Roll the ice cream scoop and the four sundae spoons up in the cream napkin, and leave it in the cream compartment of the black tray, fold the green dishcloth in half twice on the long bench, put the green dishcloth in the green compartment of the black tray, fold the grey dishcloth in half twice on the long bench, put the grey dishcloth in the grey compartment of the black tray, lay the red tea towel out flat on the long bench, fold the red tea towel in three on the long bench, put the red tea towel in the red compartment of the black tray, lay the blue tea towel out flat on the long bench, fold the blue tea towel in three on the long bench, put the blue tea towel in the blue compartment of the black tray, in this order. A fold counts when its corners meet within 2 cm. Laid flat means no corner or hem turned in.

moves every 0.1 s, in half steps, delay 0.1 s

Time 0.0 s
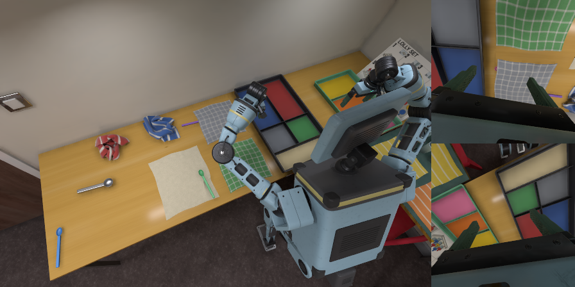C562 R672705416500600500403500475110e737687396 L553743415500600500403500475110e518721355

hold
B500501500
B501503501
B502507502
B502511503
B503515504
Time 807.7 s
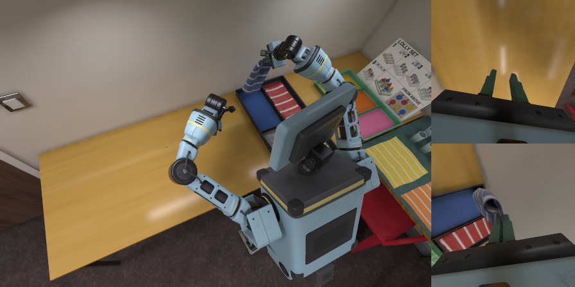C562 R570697475476580555467440573003e645685412 L507738393500600500517500401030e477696323

R499516525504500501500
R497508514
R499502504
hold
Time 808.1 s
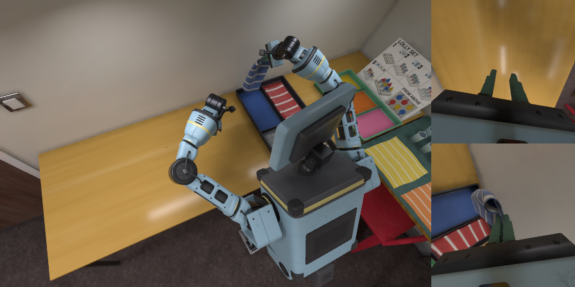C562 R569700479475579556468438572003e644688413 L507738393500600500517500401030e477696323

hold
hold
hold
hold
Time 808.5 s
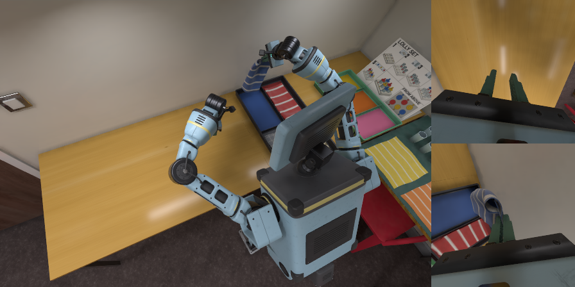C562 R569700479475579556467438572003e644688413 L507738393500600500517500401030e477696323

hold
hold
hold
hold
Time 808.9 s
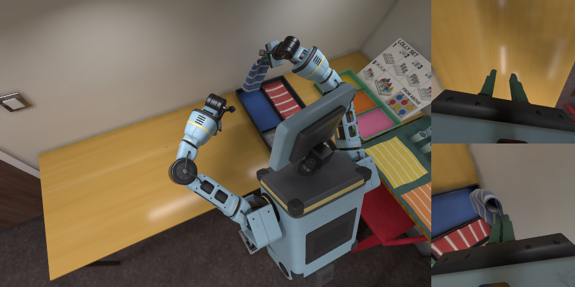C562 R569700479475579556467438572003e644688413 L507738393500600500517500401030e477696323

hold
hold
hold
hold
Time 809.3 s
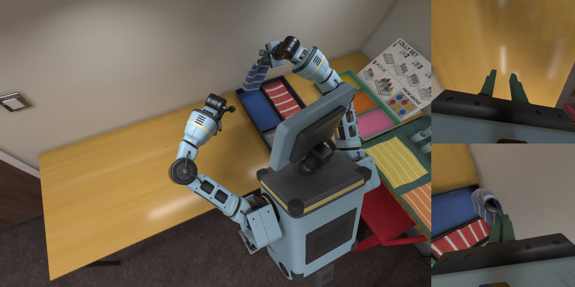C562 R569700479475579556467438572003e644688413 L507738393500600500517500401030e477696323

hold
hold
hold
hold
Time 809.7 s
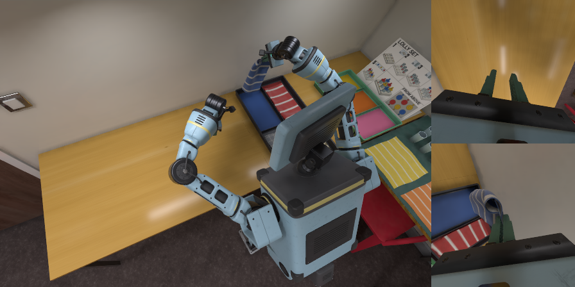C562 R569700479475579556467438572003e644688413 L507738393500600500517500401030e477696323

hold
hold
hold
hold
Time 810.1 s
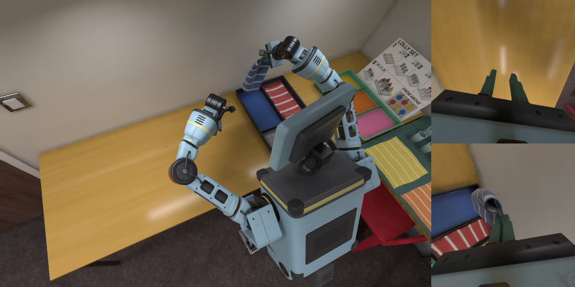C562 R569700479475579556467438572003e644688413 L507738393500600500517500401030e477696323

hold
R502506501
R502514501
R503524503
R500532504
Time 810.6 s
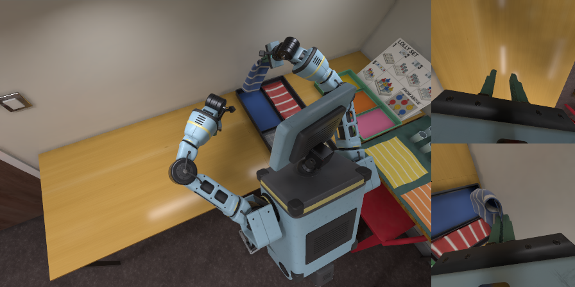C562 R569701479475579556467438572003e645688414 L507738393500600500517500401030e477696323

R500534504
R500534506
R500534506
R497532507
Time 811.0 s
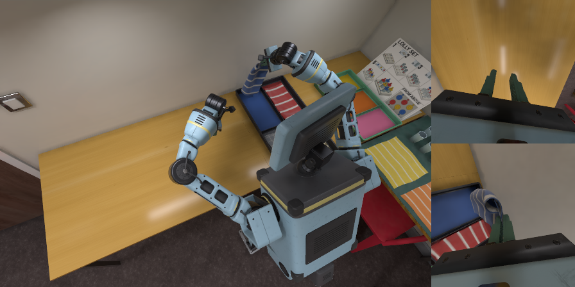C562 R570708480475579557468438572003e648692416 L507738393500600500517500401030e477696323

R492524514
R489520522
R490522515
R496526505
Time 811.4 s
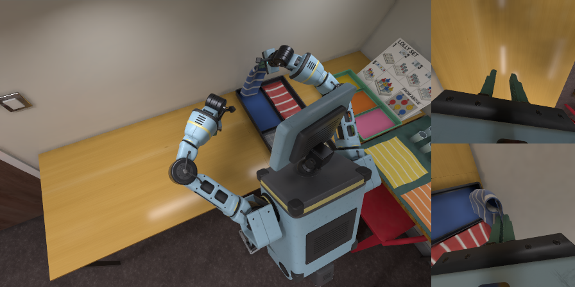C562 R568714483475579556468438572003e646695417 L507738393500600500517500401030e477696323

R507528494
R510528485
R510526480499500502500
R508526479
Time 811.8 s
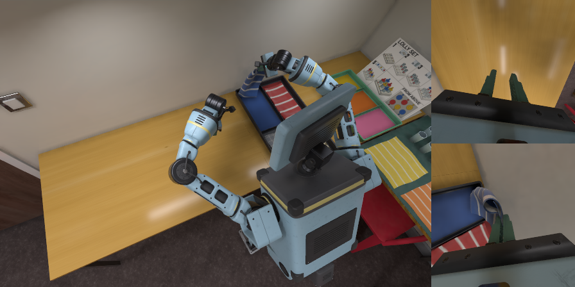C562 R569720483475579557468438572003e650697419 L507738393500600500517500401030e477696323

R510528480498500499500
R510528480
R510526480498500499500
R509524478496500499500
